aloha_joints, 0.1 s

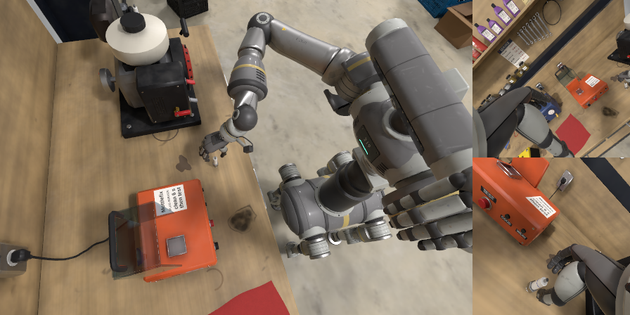R joints 111 54 -106 125 -131 69 -99, 575 -159 80, -1 0 -100, 100 1 -1, 37, tips 13 14 104, 18 64 105, 3 64 105, -10 64 102, -23 66 92. L joints 21 137 56 97 -50 95 -136, 385 197 573, 0 0 -100, -100 0 0, 81, tips 13 10 103, 18 -89 104, 3 -89 105, -11 -90 102, -24 -88 86. Torso joints 213. Camera 632 211 837, -15 -42 -90, -97 25 5
[0.359, 2.394, 0.976, 1.700, -0.879, 1.663, -2.376, 1.00, 0.013, 0.010, 0.103, 0.018, -0.089, 0.104, 0.003, -0.089, 0.105, -0.011, -0.090, 0.102, -0.024, -0.088, 0.086, 1.943, 0.939, -1.852, 2.173, -2.290, 1.205, -1.725, 0.46, 0.013, 0.014, 0.104, 0.018, 0.064, 0.105, 0.003, 0.064, 0.105, -0.010, 0.064, 0.102, -0.023, 0.066, 0.092, 0.213]

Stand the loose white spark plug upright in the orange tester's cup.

[0.359, 2.394, 0.976, 1.699, -0.878, 1.664, -2.376, 1.00, 0.013, 0.010, 0.103, 0.018, -0.089, 0.104, 0.003, -0.089, 0.105, -0.011, -0.090, 0.102, -0.024, -0.088, 0.086, 1.891, 0.928, -1.868, 2.155, -2.355, 1.180, -1.700, 0.35, 0.013, 0.024, 0.102, 0.018, 0.059, 0.104, 0.003, 0.062, 0.104, -0.010, 0.062, 0.102, -0.023, 0.064, 0.092, 0.213]
